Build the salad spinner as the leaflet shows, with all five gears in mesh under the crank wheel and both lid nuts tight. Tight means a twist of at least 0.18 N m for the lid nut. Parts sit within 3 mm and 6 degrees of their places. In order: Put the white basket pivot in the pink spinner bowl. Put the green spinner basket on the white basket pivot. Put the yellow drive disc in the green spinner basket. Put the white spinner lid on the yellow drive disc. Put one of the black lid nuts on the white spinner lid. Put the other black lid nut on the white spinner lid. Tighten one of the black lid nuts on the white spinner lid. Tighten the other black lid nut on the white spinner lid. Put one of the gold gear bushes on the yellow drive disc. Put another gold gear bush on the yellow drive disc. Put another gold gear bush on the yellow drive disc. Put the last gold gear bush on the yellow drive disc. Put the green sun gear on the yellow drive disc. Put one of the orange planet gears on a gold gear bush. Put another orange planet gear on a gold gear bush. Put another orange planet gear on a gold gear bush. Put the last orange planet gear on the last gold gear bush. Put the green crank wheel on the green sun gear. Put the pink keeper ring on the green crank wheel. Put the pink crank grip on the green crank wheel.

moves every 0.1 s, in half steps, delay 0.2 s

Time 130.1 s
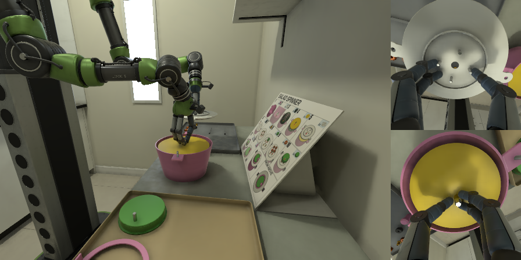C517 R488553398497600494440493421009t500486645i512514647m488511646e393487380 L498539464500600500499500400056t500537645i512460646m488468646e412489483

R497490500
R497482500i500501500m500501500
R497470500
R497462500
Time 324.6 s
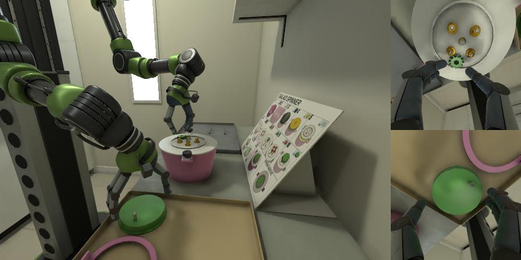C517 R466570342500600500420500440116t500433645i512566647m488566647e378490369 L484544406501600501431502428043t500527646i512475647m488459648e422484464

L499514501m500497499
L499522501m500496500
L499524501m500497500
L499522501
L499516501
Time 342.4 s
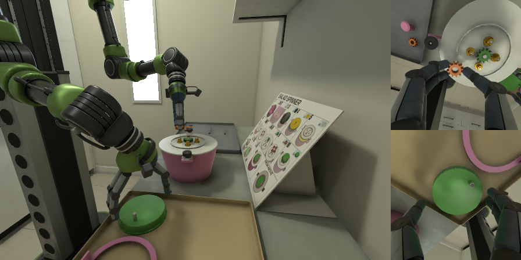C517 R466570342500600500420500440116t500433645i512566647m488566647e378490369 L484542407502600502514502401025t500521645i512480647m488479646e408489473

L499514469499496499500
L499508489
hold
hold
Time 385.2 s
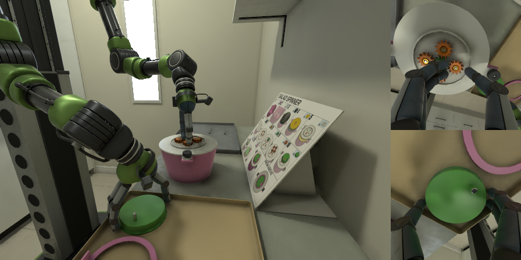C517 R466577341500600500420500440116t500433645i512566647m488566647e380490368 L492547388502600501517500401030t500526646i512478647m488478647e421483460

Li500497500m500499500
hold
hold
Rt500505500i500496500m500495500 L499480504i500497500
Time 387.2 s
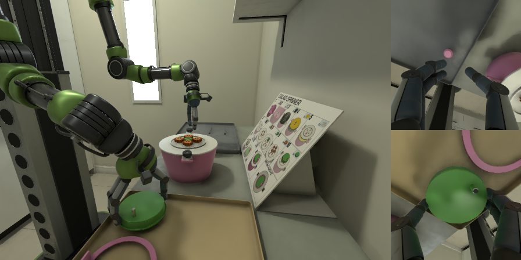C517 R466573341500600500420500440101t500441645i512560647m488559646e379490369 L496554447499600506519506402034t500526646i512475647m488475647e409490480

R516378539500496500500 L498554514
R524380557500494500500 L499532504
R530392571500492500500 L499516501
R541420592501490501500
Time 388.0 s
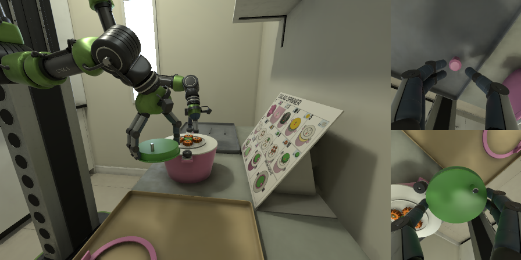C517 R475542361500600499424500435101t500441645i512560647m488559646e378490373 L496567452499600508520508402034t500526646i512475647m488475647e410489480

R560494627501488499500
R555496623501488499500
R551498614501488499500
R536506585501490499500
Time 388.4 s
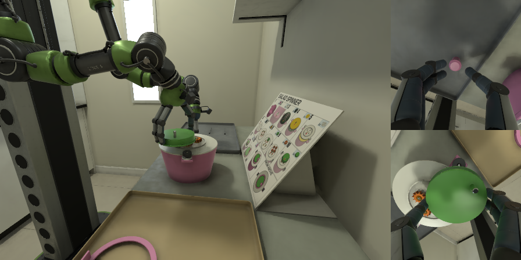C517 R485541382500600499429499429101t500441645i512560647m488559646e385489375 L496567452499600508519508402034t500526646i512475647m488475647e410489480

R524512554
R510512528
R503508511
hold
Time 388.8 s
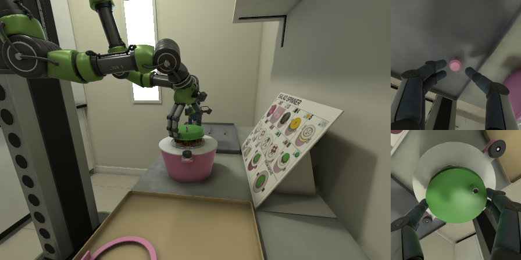C517 R492542396500600499433500426101t500441645i512560647m488559646e393487378 L496567452499600508519508402034t500526646i512475647m488475647e410489480

hold
hold
hold
hold
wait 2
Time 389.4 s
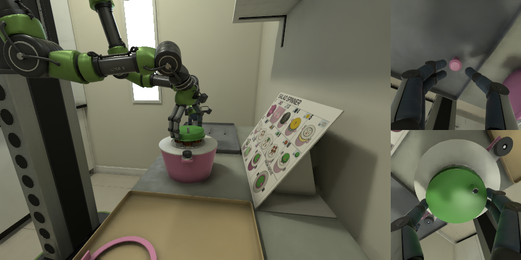C517 R492543396500600500433500426101t500441645i512560647m488559646e393487378 L496567452499600508520508402034t500526646i512475647m488475647e410489480

L497498497
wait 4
R499502499
R497506497500498500500
R496510496
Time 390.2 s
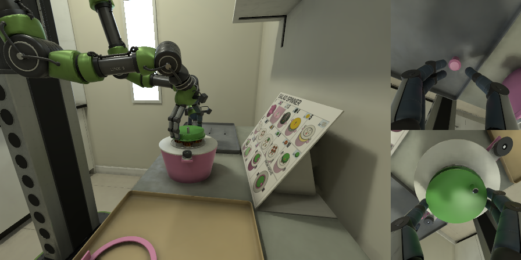C517 R492543396500600500433500426101t500441645i512560647m488559646e393487378 L496567452499600508519508402034t500526646i512475647m488475647e410489480

R497512497
R497514497
R499512499
R499512499
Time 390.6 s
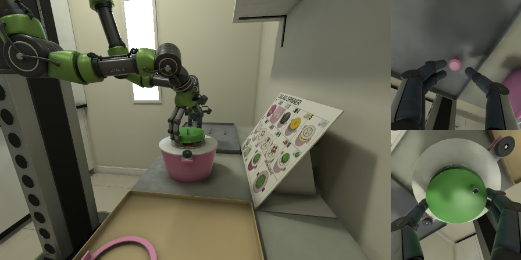C517 R492545396500600500434500425101t500441645i512560647m488559646e393487378 L496567452499600508519508402034t500526646i512475647m488475647e410489480

R499512499
R499512499500502500500
R497510500500506500500
R497508500500508500500
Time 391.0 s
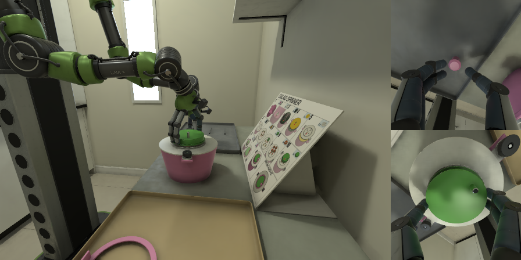C517 R492547396500600500434500425101t500441645i512560647m488559646e394487378 L496567452499600508519508402034t500526646i512475647m488475647e410489480

R497510500499508499500
R497510500
R499498499500500500500
hold
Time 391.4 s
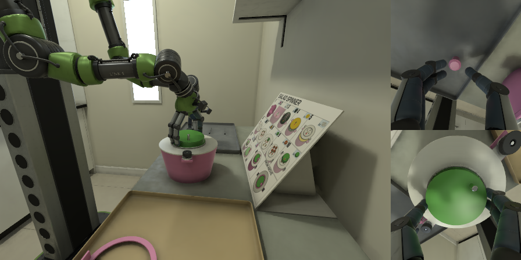C517 R492548396501600500431501428101t500441645i512559647m488559646e393487378 L496567452499600508520508402034t500526646i512475647m488475647e410489480

hold
hold
R497498500
hold
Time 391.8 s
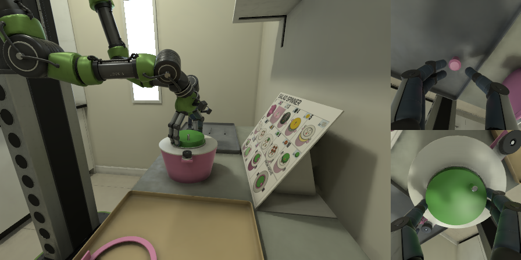C517 R492548396501600501431501428101t500441645i512559647m488559646e393487378 L496567452499600508519508402034t500526646i512475647m488475647e410489480

hold
hold
R497500500500496500500
R497500500500492500500
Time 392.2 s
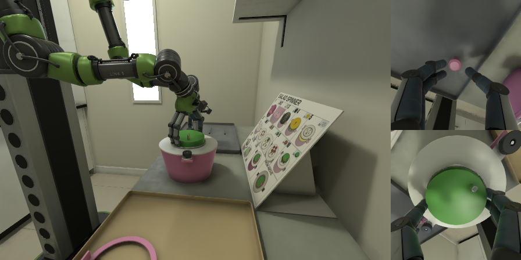C517 R492548396501600500431501428101t500441645i512559647m488559646e393487378 L496567452499600508519508402034t500526646i512475647m488475647e410489480

R499500499500488500500
hold
R500500500500500500500
R499500501500512500500
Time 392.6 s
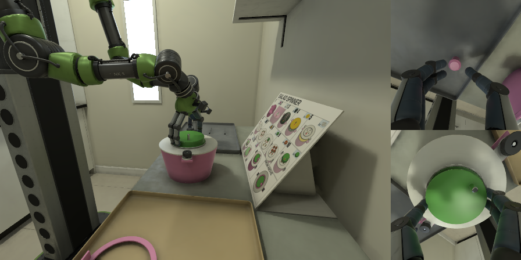C517 R492549396500600500434500425101t500441645i512559647m488559646e394487378 L496567452499600508519508402034t500526646i512475647m488475647e410489480

R499500501500520500500
R497500500501520499500
R499502499499508499500
R497502500499496499500
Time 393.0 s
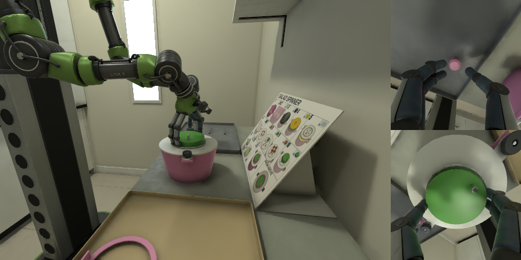C517 R492549396500600500431500428101t500441645i512559647m488559646e394487378 L496567452499600508519508402034t500526646i512475647m488475647e410489480

R497502500500490500500
R497504500500488500500
R500504500501494499500
hold
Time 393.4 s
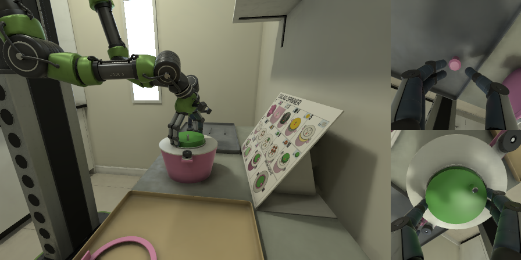C517 R492549396500600500430500429101t500441645i512559647m488559646e393487378 L496567452499600508519508402034t500526646i512475647m488475647e410489480

R499498499500500500500
R499498499500498500500
hold
hold
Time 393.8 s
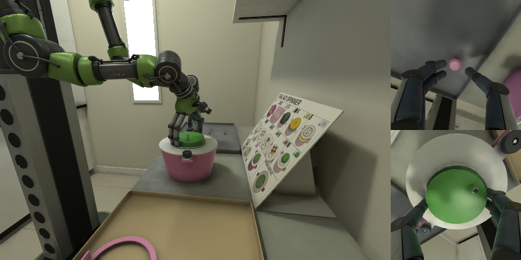C517 R492549396500600500431500427101t500441645i512559647m488559646e394487378 L496567452499600508520508402034t500526646i512475647m488475647e410489480

hold
hold
R499500499501498499500t500507501i500495501m500494501 L496512502t500502500i500499500m500498500
Rt500502500i500499500m500498500 L497526503
Rt500499500i500501500m500501500 L497538503
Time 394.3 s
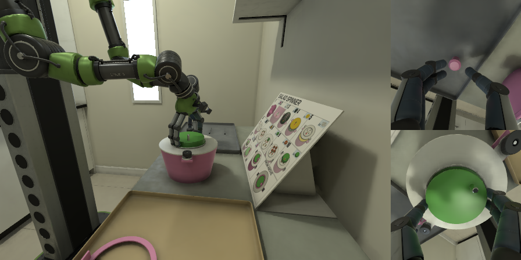C517 R492549396500600500432500427101t500441645i512559647m488559646e394487378 L496567452499600508519508402034t500526646i512475647m488475647e410489480

R499496499t500498500i500502500m500502500 L499542501i500499500
R497478500t500497500i500504500m500504500 L497536500
R496456496t500495500i500505500m500505500 L497528500
R490436478500504500500t500493500i500505500m500505500 L497516500
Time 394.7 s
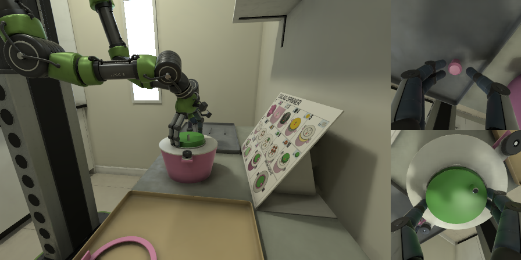C517 R492549396500600500433500426104t500439645i512561646m488561646e394487378 L496572452498600508519508402037t500528646i512474647m488473647e412489480

R484430453500506500500t500495500i500503500
R473448416500510500500
R464472388500514500500
R457490369500516500500 L499500499
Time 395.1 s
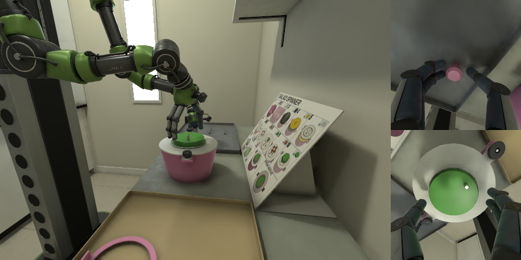C517 R491541393501600500432501427117t500433645i512566646m488566646e392487377 L496576452499600508520508402038t500528646i512473647m488473647e413489480

R458496362500516500500
R457500360499516501500
R457500360499516501500
R455504359499516501500
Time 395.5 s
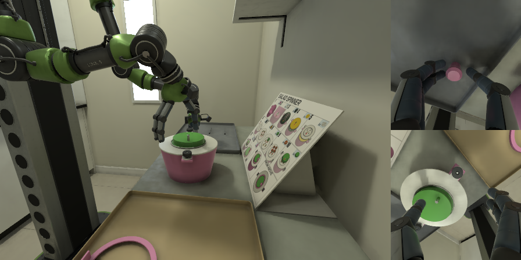C517 R485537373501600501426501433117t500432645i512567646m488567646e386489373 L496576452499600508519508402038t500528646i512473647m488473647e413489480

R455512362499516501500
R457530366499516501500
R459548370500516500500
R462564376500514500500
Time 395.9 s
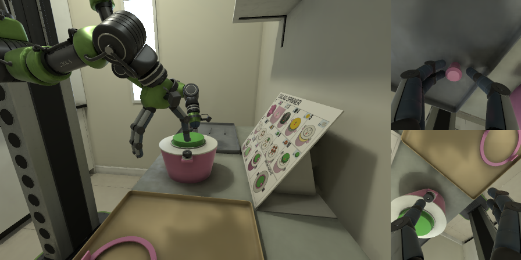C517 R479538349501600501420501440117t500432645i512567646m488567646e383489369 L496576452499600508519508402038t500528646i512473647m488473647e413489480

R462574381499514501500
R464580386497514500500
R464582388497514500500
R467584400499512499500
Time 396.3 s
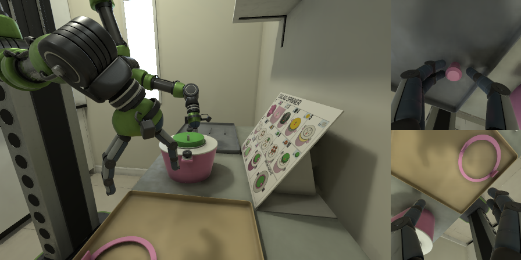C517 R472548328500600501415501447117t500432645i512567646m488567646e384488364 L496576452499600508519508402038t500528646i512473647m488473647e413489480

R473580416499510499500
R482570446
R489554474
R494532492
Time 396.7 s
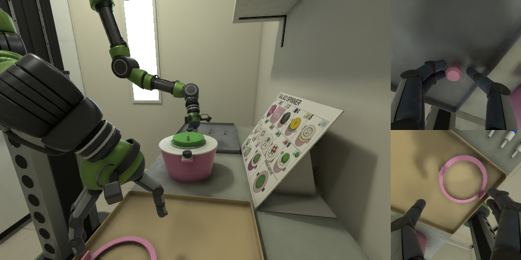C517 R467562311501600501412501453117t500432645i512567646m488567646e387486357 L496576452499600508519508402038t500528646i512473647m488473647e413489480

R496516499
hold
hold
hold
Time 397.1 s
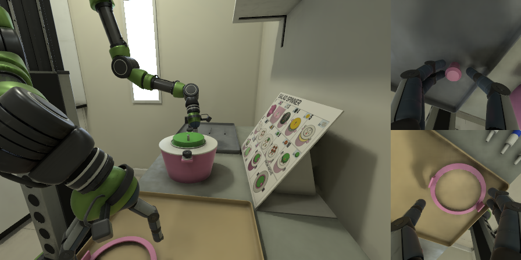C517 R466569307501600501411501454117t500432645i512567646m488567646e389485354 L496576452499600508519508402038t500528646i512473647m488473647e413489480

Rt500497500i500503500m500503500
R499500501t500490499i500510499m500510499
R494510503499502501500
R490522502
R490534502499502501500i500502499
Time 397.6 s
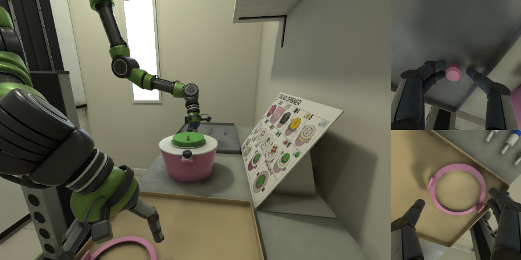C517 R466570307501600500411501455124t500429645i512570646m488570646e389485354 L496576452499600508519508402038t500528646i512473647m488473647e413489480

R493540502
R496536502
R497528503
R499516501
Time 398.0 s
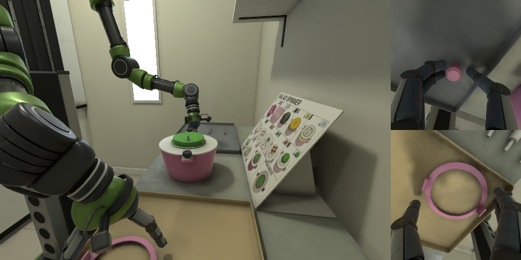C517 R465575307500600500410500455126t500422644i512576645m488577645e390485353 L496576452499600508519508402038t500528646i512473647m488473647e413489480

hold
hold
hold
hold
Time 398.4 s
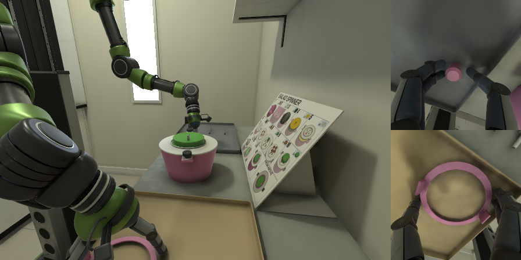C517 R465578308500600500410500455126t500422644i512577645m488577645e392484352 L496576452499600508519508402038t500528646i512473647m488473647e413489480

Rt500504502i500496502m500495502 Lt500493500i500505500m500506500
hold
Rt500504501 Li500505500m500506500
Rt500504501i500497501m500495501 Lt500493499i500505500m500506499
Rt500506500i500494500m500494500 Lt500493500i500505500m500506500
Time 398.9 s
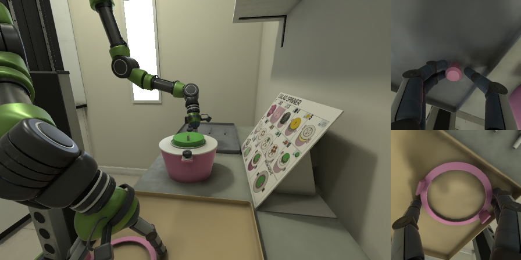C517 R465578308500600500410500455126t500424645i512575646m488574646e392484352 L496576452499600508519508402028t500523646i512477647m488478647e413489480

Rt500506500 Li500505500m500506500
Ri500494500m500497500 Lt500495500i500505500m500505500
Rt500504501i500498501m500497501 Lt500494500i500505500m500506500
Rt500508504i500494503m500493503 Lt500499500i500505500m500501500
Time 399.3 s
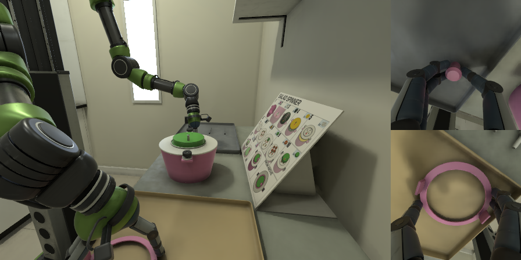C517 R465578308500600500410500456126t500427644i512571646m488571646e392484352 L496576452499600508519508402016t500516646i512482647m488484647e413489480

Rt500513505i500490504m500489504 Lt500495498i500503499m500504499
Rt500514505i500489504m500488504 Lt500491496i500506498m500507497
R497498500i500489503 Lt500489495i500506497m500508497
R497482500t500513503 Lt500492496m500506497
R497460503 L499494501
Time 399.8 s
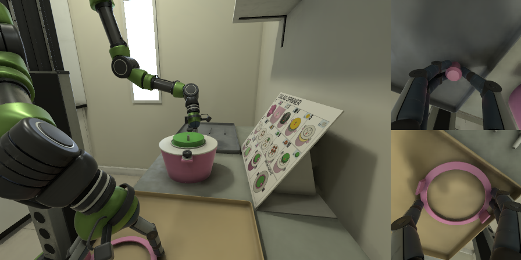C517 R465578308500600500410500455125t500429645i512570647m488570646e392484352 L496576452499600508519508402013t500515646i512484647m488485647e413489480

R502434513 L499476501
R505414527 L497454503t500493498
R514408553500498500500 L497424506
R521410578500496500500 L498400514
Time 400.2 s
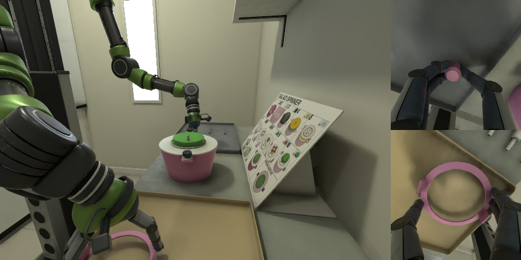C517 R465573308500600500410500456124t500429645i512570647m488570647e389485354 L496575452499600508519508402012t500514645i512484647m488485646e413489480

R527414595500494500500 L500382527
R530416601 L502372537t500491497i500507498m500507498
R532418605501494501500 L500372541t500490496i500508497
R530420606 L500378541t500489496m500508498
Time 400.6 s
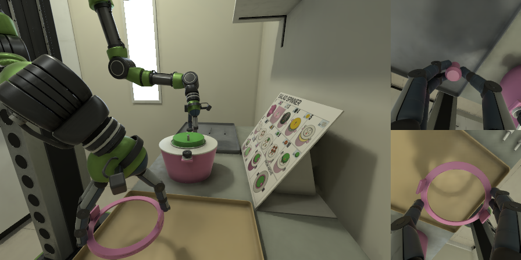C517 R468558318500600499411500454124t500429645i512570647m488570647e384488362 L496561454499600507520507402012t500514645i512484646m488486646e408490481

R532422608501494501500 L500400535t500490496m500508497
R532428610501494499500 L500426527
R535444616501494499500 L499456516i500509497
R535462622501494499500 Lt500492497i500507498m500507498
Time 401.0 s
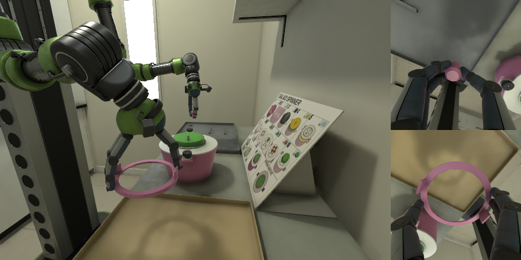C517 R474545336499600499413499451124t500429645i512570647m488570647e382489368 L496541460499600507520507402011t500514645i512484646m488486647e407490482

R537480626500494500500
R537490629500494500500
R539496630501494499500 Li500508497
R539498630501494499500
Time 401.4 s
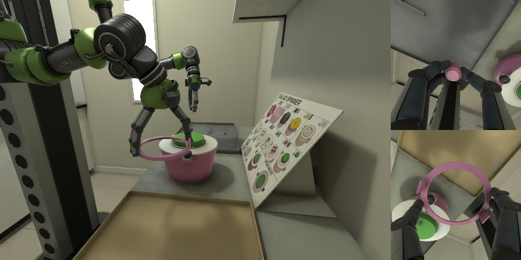C517 R480538355500600499414499448124t500429645i512570647m488570647e382489371 L496535462499600508520508402012t500514645i512484647m488486647e408490482

R539498630501494499500
R538500627503494500500
R535508616503494500500 Lt500493498i500506498m500506498
R529516599501494499500
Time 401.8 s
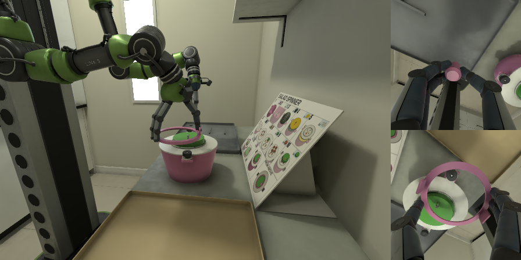C517 R487538377500600499416499446124t500429645i512570647m488570647e386489375 L496535462499600508520508402012t500514645i512484646m488486647e408490482

R516526566
R507530536 Lt500493497
R502524513
R499514501
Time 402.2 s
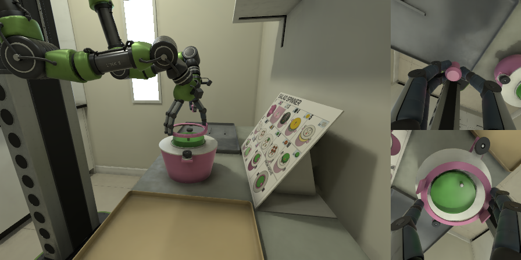C517 R492540394499600499418499443124t500429645i512570647m488570647e391487379 L496536462499600508520508402012t500514646i512484646m488486647e408490482

hold
hold
hold
hold
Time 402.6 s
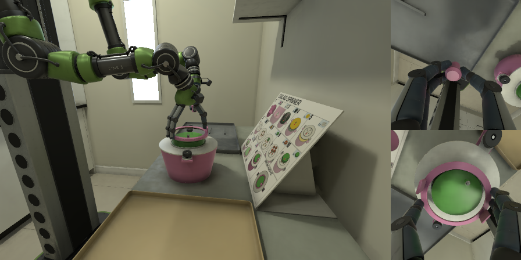C517 R493543396500600500418500443124t500429645i512570647m488570647e392487379 L496535462499600508520508402012t500514645i512484646m488486647e408490482

hold
R497500500
R494504500496500499500
R494510500494500497500
R494512500494500497500
R494514500
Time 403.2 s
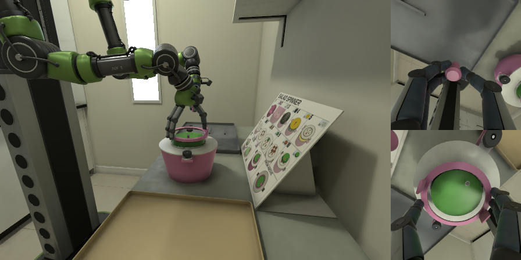C517 R492544396500600499418499443124t500429645i512570647m488570647e391487379 L496535462499600508520508402012t500514645i512484646m488486647e408490482

R496512502
R497512500499500499500
R497512500
R497514500
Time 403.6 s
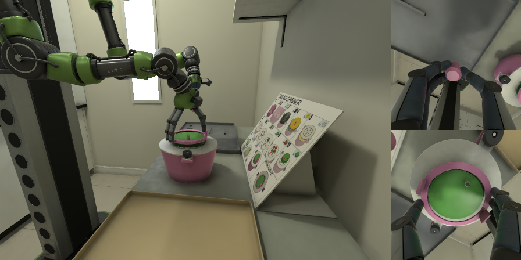C517 R492546396501600497418499443124t500429645i512570647m488570647e391488379 L496535462499600508520508402012t500514645i512484646m488486647e408490482

R497512500
R497512500
R499512499
R499512499
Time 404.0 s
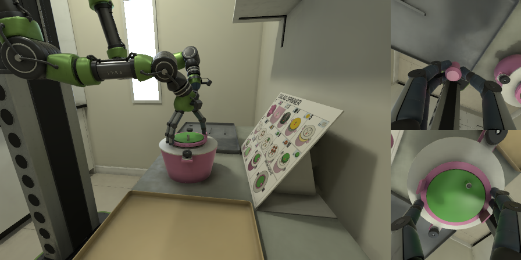C517 R492549396501600496418499443124t500429645i512570647m488570647e390488379 L496535462499600508520508402012t500514645i512484646m488486647e408490482

R499512499
R497510500
R497508500
hold
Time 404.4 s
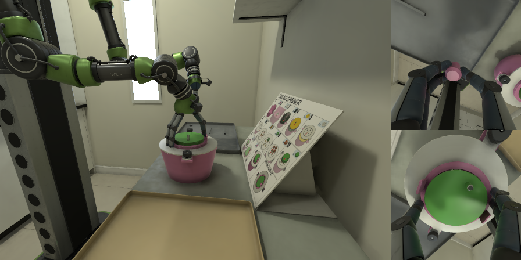C517 R492550396502600496418499443124t500429645i512570647m488570647e391488379 L496535462499600508520508402012t500514645i512484646m488486647e408490482

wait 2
R497502500
R497498500
R496494499
R496492499
R497490500
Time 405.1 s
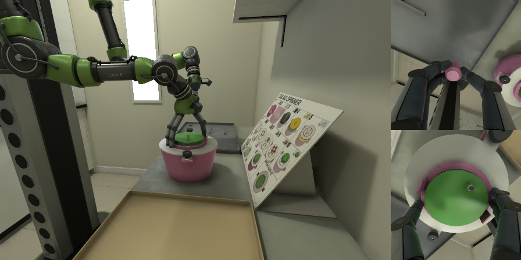C517 R492551396502600496418499443124t500429645i512570647m488571647e391487379 L496535462499600508520508402012t500514645i512484646m488486647e408490482

R499490499
R499488499
hold
hold
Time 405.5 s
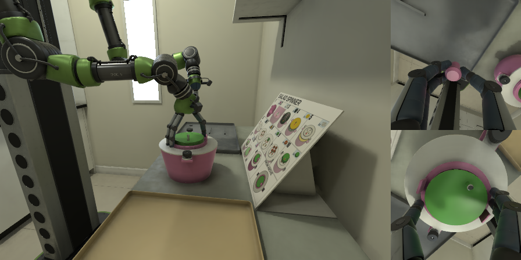C517 R492550396501600496418499443123t500429645i512570647m488570647e390488379 L496536462499600508520508402012t500514645i512484646m488486647e408490482

Rt500509503i500493502m500490502
Rt500503501i500498500m500496500
Rt500503500i500499500m500496500
Rt500504500i500498500
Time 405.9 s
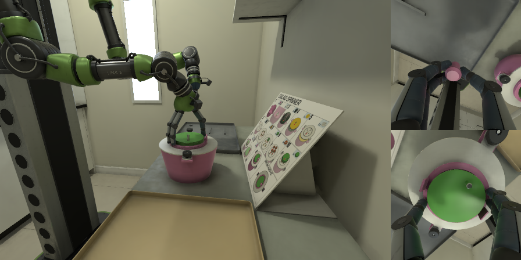C517 R492548396502600496418500443112t500436647i512564648m488566648e391487379 L496535462499600508520508402012t500514645i512484646m488486647e408490482

R496506499t500506501i500496501m500495501
R499498499500500500500t500507501i500495500m500493501
Rt500508501i500494500m500492501
Rt500509501i500494500m500492501
